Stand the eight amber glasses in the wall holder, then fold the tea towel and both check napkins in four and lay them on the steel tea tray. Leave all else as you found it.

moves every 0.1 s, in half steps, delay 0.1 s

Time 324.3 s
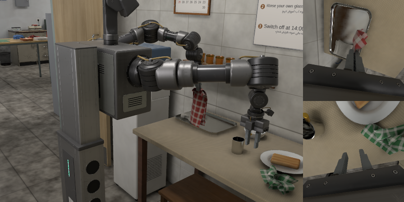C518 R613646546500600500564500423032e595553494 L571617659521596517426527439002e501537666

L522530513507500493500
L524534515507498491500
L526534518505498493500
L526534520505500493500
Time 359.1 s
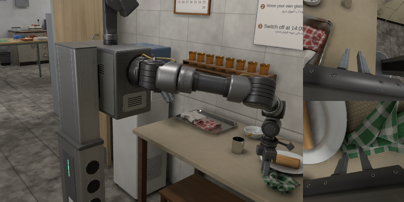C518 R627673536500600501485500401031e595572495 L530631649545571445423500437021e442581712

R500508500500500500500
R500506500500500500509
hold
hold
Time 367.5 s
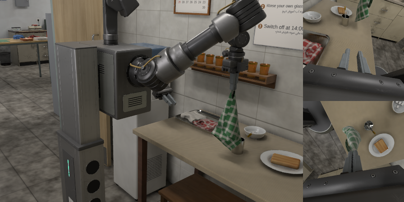C518 R590587564501600500581499558001e578506504 L534633643557547432423500436021e435595710

R475502533500464500500e494486529 L501500496496500497500
R475502533502464502500e496490528 L501502496496500497500
R475502533502464502500 L503502496496500497500
R477500533500464500500 L502500498496500497500
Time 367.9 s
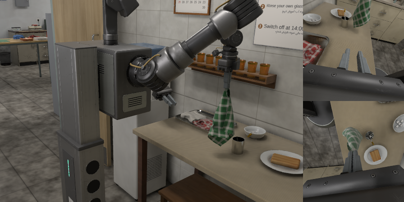C518 R585587570500600500566500575001e577504509 L534633643557544431423500436021e434596709

R477502533500464500500 L503500496496500497500
R477502533500462500500 L500500498496500497500
R478504531500462500500 L500500498496500497500
R477504533502464500500 L500500498
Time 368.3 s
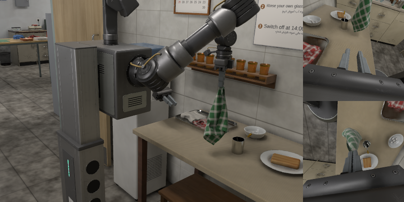C518 R580588578501600500541500591001e577502517 L535633642558541429423500436021e434598709

R477504533502464500500e508510531 L503500496498500498500
R480504532500464500500e508510533 L503500496498500498500
R481506534500464500500 L502502498498500498500
R481506536500464500500 L500500500498500498500
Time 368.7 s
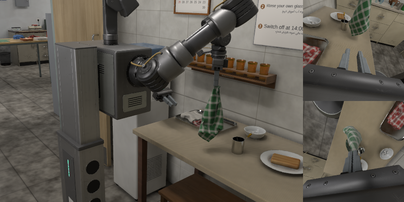C518 R576589585500600500515500599001e578503524 L535633642559539429423500436021e434599708

R481506536502464500500 L500500500496500497500
R479506536502464500500 L500500498
R481506534500464500500 L501502496498500498500
R481506534500464500500
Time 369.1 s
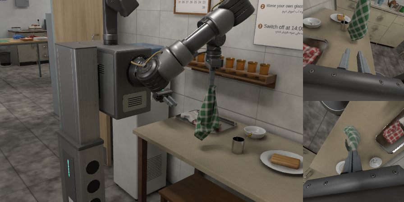C518 R573590592500600501492499600001e577503530 L535634642559537428423500436021e433600708

R481506534500464500500 L500500500498500498500
R479506536502462500500 L502498500
R479506536502464500500e485494536 L502500498498500500500
R481506534500464500500 L500500498498500500500
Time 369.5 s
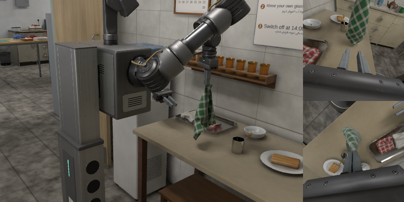C518 R569592599500600501466499594001e576503537 L536634641559536428423500436021e433601708

R484504532500466498500 L500500498
R484504530502468500500
R485504524500474500500 L500500498498500498500
R489504519500480500500
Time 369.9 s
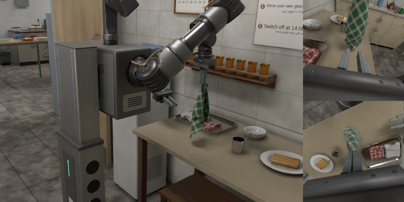C518 R565593606500600501443499582001e573502546 L536634641560534428423500436021e433601708

R492502515500484500500
R495502509502488500500
hold
R498500500
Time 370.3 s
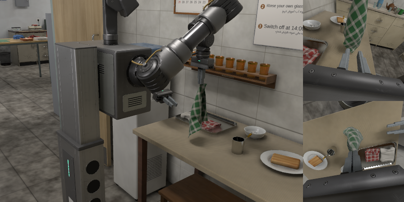C518 R564593609500600501436499577001e572502548 L536634641560534427423500436021e433602707

hold
hold
hold
hold
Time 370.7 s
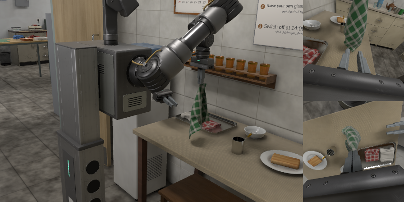C518 R563593609500600501437499577001e572502548 L536634641560534427423500436021e433602707

hold
hold
hold
R500500500498500500500
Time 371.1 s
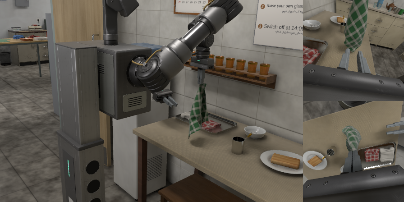C518 R563593609500600501437499577001e572502548 L536634641560534427423500436021e433602707

hold
hold
hold
hold
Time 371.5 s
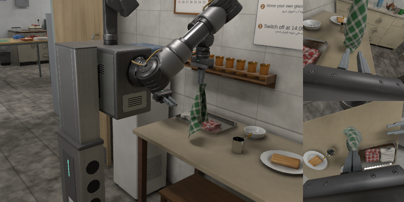C518 R563593609500600500437500577001e572502549 L536634641560534427423500436021e433602707

hold
hold
hold
hold
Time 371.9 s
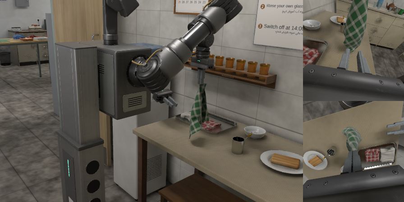C518 R563593609500600500437500577001e572502549 L536634641560534427423500436021e433602707

hold
hold
hold
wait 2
R500498500500502500500 L500498498
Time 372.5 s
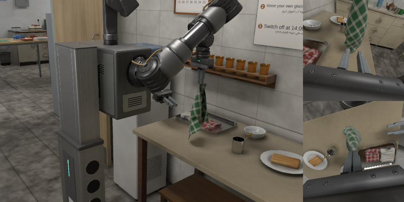C518 R563593609500600500437500577001e572502549 L536634641560534427423500436021e433602707

R502498502500508500500 L502498498500498500500
R502498502500514500500 L502496498
R502500502500518500500 L503496496500498500503
R502498502500522500500 L503496496500496500500
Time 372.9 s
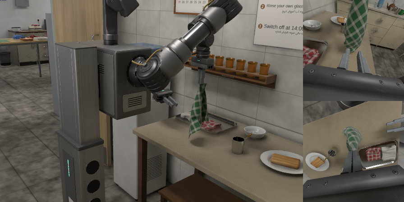C518 R564593609500600500444500583001e572502549 L536633641561534428424500435023e433602707

R501498504500528500500 L503496496500496500497
R501498504500532500500 L503494496500496500500
R503498506500534500500 L504492497500494500500
R503496506500536500500 L505492495500494500500
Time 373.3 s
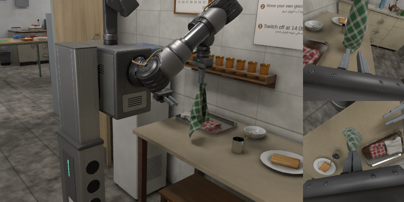C518 R564593610500600501463499593001e573503550 L537632640563534430426500433020e433602707

R503496506500538500500e497498506 L505492495500494500500
R503496504500536500500 L507490495500494500500
R501496504500536500500 L507490495500494500500
R501498504500536500500 L507490493500492500503
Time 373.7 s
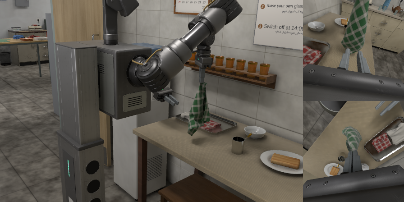C518 R565592611500600500486500599001e572503550 L538630639566534433429500430020e433602707

R503498506500536500500 L507490493500492500500
R503498506500536500500 L507488491500492500500
R503496506500536500500 L507486491500490500496
R503498504500536500500 L507486491502490502500
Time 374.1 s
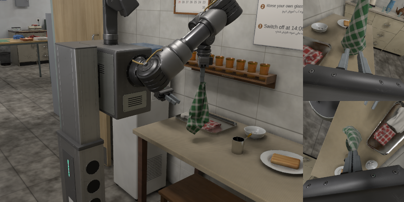C518 R566591613500600501516499599001e573505552 L540628637570534438434500425023e434603707

R503498504500536500500 L507486491502490502495
R503498504500538500500 L509484491500490500506
R503498506500536500500e497500506 L510484489500488500500
R501500506500536500500 L509484491500488500500
